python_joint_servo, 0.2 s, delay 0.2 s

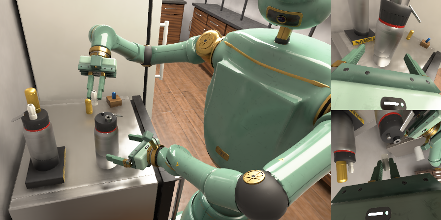R joints 40 60 -15 110 -109 88 127, 486 -270 278, 40 66 -63, -86 51 -1, 19. L joints 81 3 -120 94 138 43 106, 432 -192 106, 46 -85 -26, -88 -48 0, 110. Torso joints 394. Base. Camera 677 341 657, -51 -66 -55, -83 55 11
right.servo_j([0.690, 1.047, -0.263, 1.927, -1.903, 1.529, 2.218])
right.gripper.move(0.019)
left.servo_j([1.410, 0.061, -2.089, 1.649, 2.409, 0.755, 1.848])
left.gripper.move(0.110)
torso.move(0.394)
base.move(0.000, 0.000, 0.000)

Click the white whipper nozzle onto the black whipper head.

right.servo_j([0.508, 1.081, -0.178, 2.016, -1.875, 1.443, 2.235])
right.gripper.move(0.000)
left.servo_j([1.412, 0.060, -2.089, 1.649, 2.410, 0.755, 1.848])
